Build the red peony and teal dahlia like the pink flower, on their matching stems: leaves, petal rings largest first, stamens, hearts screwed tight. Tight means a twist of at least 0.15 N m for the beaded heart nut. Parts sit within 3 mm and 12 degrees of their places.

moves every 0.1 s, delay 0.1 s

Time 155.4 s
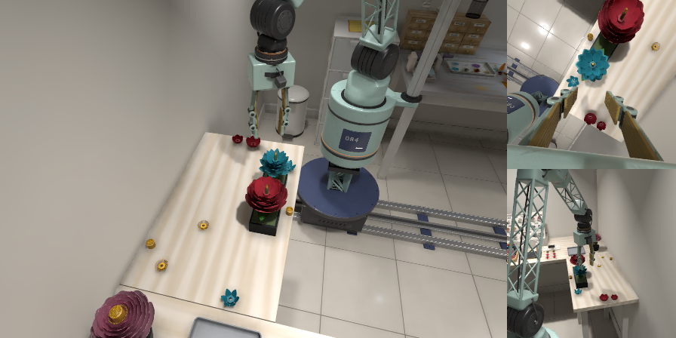C545 R513649451500600499403500475072e578481507

R491498528502483501500
R491500529502484501500
R491502529502484500500
R491505529501483500500
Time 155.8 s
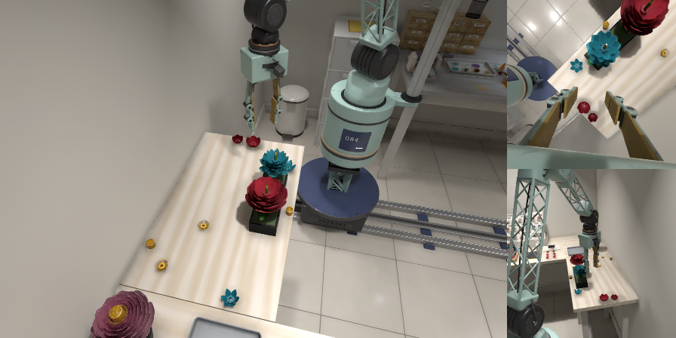C545 R509648464500600499413500451073e577480513

R491511528501483501500
R492520528502483501500
R492527528502484501500
R491533527501484501500
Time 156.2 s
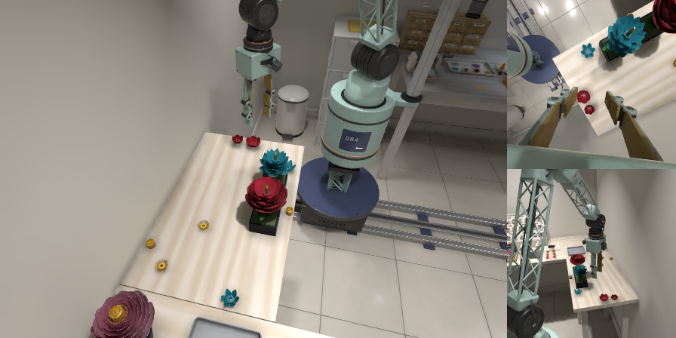C545 R505655476500600499429500429073e571482515

R492535527501485501500
R493537521501488501500
R496538515501491501500
R498538508501495501500
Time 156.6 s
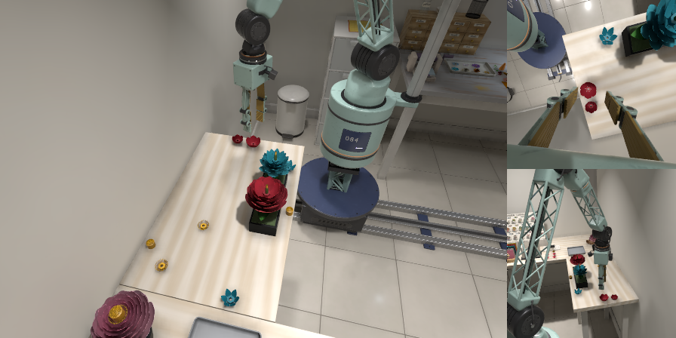C545 R501670486500600499446499416073e558488514

R500537504501498501500
R500533501
R501527501
R501518500
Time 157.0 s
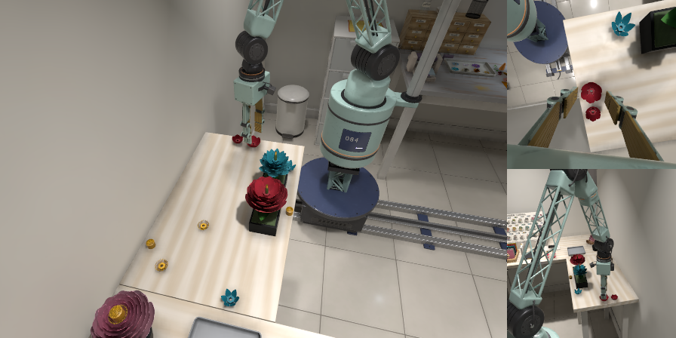C545 R501686488501600500449500414073e546495509

R500510499
R499504499
hold
hold
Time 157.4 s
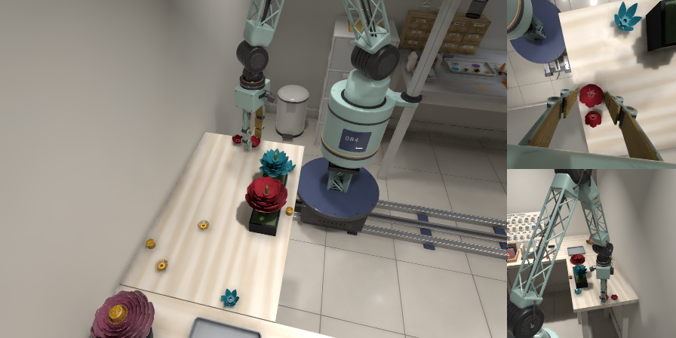C545 R501690488500600500448500414073e544497507

R500500500500500500496
hold
R500500500500500500485
hold
hold
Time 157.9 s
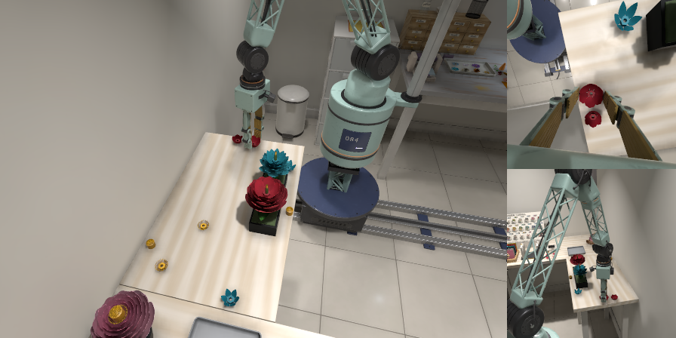C545 R501690488500600500448500414058e544497507

hold
R500500500500500500494
hold
hold
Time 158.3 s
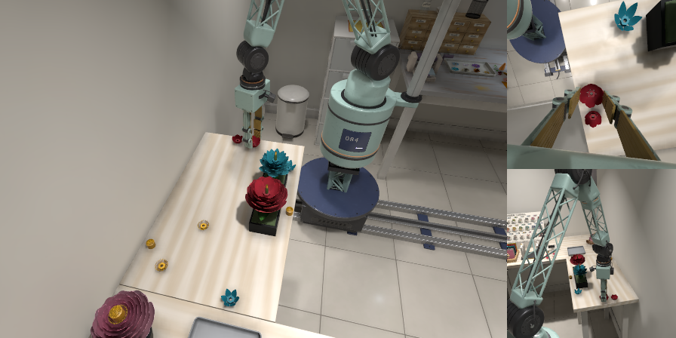C545 R501690488500600500448500414057e544497507

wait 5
R500497500
R500492500
R500483499
R500475498
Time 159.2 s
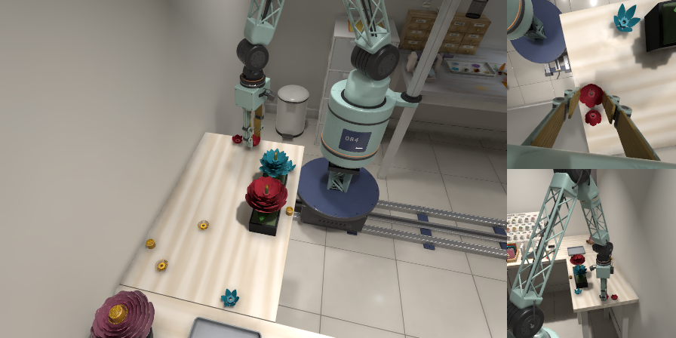C545 R501686487499600500448499414057e547494509

R501466494501501500500
R501461488501503500500
R502458479500505499500
R502458472500506499500
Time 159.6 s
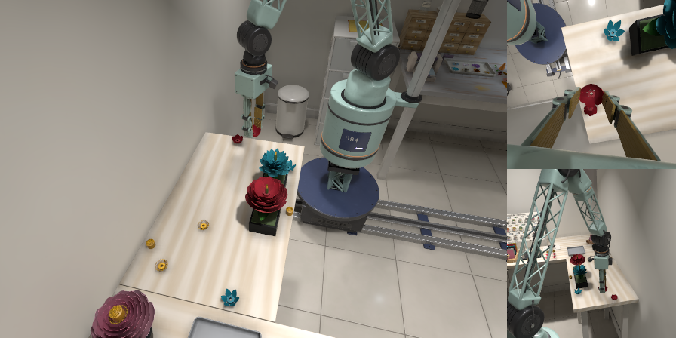C545 R501670482498600500445499417057e561487512

R504458466500507499500
R505459463499507499500
R505462462499508499500
R504466461499508499500
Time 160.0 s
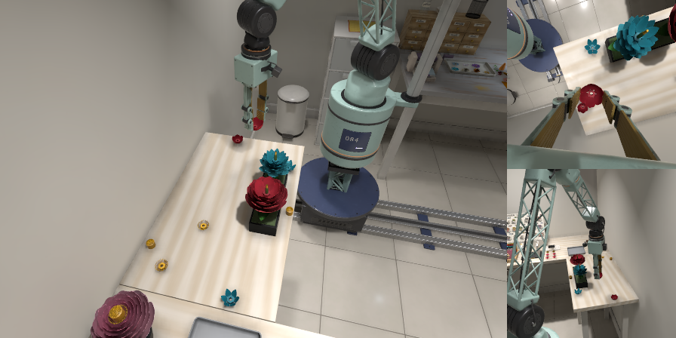C545 R504651467498600501436500423057e574482511

R503474462499508499500
R503482463498508499500
R503491463498508499500
R503496463498508499500
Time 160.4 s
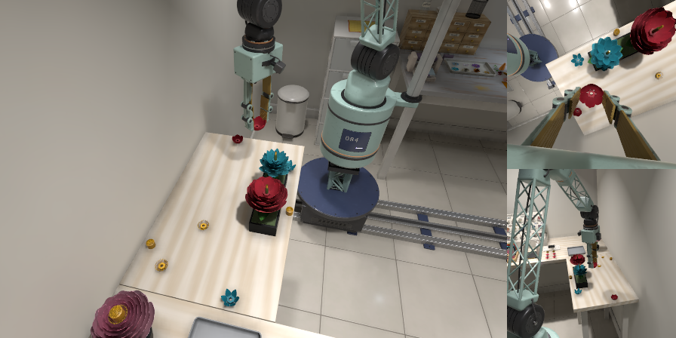C545 R505643451499600502427500432057e577482506

R503500463499508499500
R503502464499508499500
R504502463498508500500
R504500463498508500500
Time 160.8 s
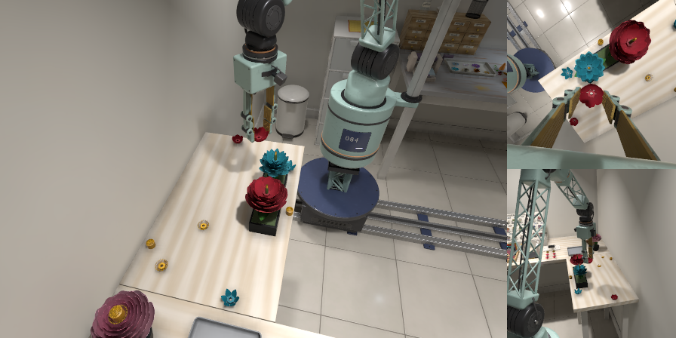C545 R507643435500600502419501442057e575485497

R504500463498508500500
R504501464499508500500
R504500464498507500500
R504500463498507500500
